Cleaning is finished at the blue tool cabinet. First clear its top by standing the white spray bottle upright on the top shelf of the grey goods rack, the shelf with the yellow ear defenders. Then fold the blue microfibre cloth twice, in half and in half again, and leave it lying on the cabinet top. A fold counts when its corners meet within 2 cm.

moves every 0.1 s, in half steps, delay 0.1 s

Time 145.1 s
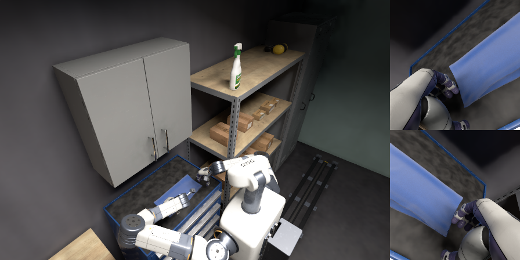C536 R509792503500600500425500567050t515514624i521579625m504579625r487580622l472582609e604758518 L462792449500600500575500434050t515486625i521421626m504421625r488421622l473418609e433711372

R499486515497500497500 L510500526498516498500
R497472533494502491500 L521500555495532495500
R501458549493504489500 L528500580492546494500e512494544
R508450554495504489500 L532502589490554494500e519492557
R521442555496502491500 L536502594493560495500e522494563
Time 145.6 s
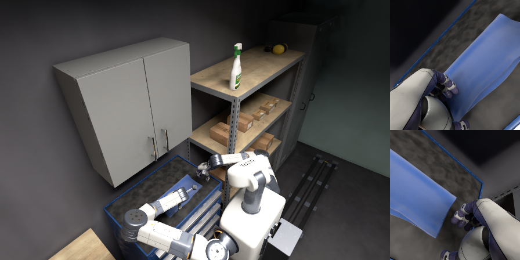C536 R509785510506600496427507568050t515514624i521579625m504579625r487580622l472582609e602755520 L467792461503600495556494417050t515486625i521421626m504421625r488421622l473418609e434711377

R534440550496502493500 L540502594495562495500e525502566
R542442540499502494500 L543502591499560496500e524510562
R542450533 L545504590501560496500e527522564
R536462525502500498500 L547508590503560497500e529532565
R528472516 L548512587505560497500
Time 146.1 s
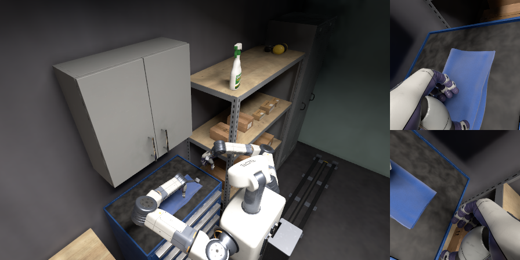C536 R519771521511599495428512569050t515514624i521579625m504579625r487580622l472582609e608746521 L477793485502599490504490401050t515486625i521421626m504421625r488421622l473418609e441712395

R516484509 L550514585508560498500
L550518583510560498500
L548520577510558498500
L545520574510558500500
L536516561510548500500
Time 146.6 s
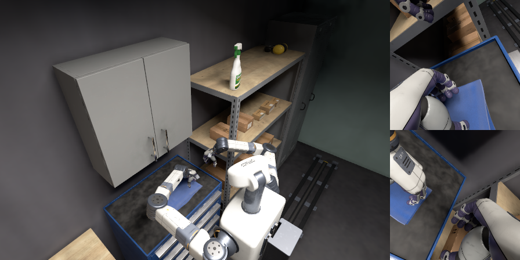C536 R522768522512599495428512569050t515514624i521579625m504579625r487580622l472582609e612743520 L490797507500600496452496413050t515486625i521421626m504421625r488421622l473418609e450729412

L529512545508536498500e550554540
L515506523504520499500e529532518
Le510512506
hold
hold
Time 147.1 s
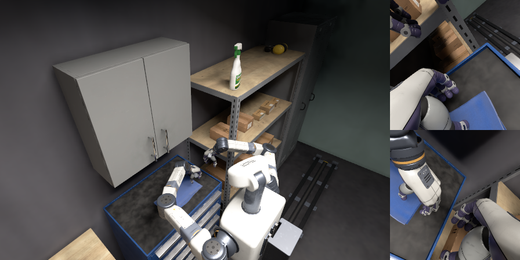C536 R522768522512599495428512569050t515514624i521579625m504579625r487580622l472582609e612744520 L495799515500600500434500425050t515486625i521421626m504421625r488421622l473418609e461741420

hold
L505520503
L510538506
L510542506
L505532505
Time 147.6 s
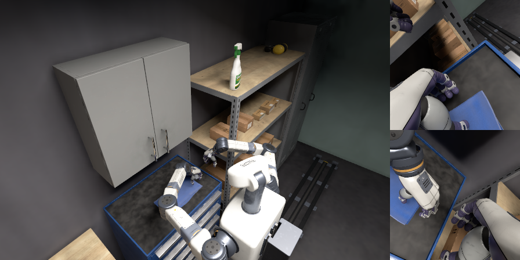C536 R522768522512599495428512569050t515514624i521579625m504579625r487580622l472582609e612744520 L497805516500600500434500425050t515486625i521421626m504421625r488421622l473418609e463745421

L502530502
L502526500
L500516500
L500508500500502500500
hold
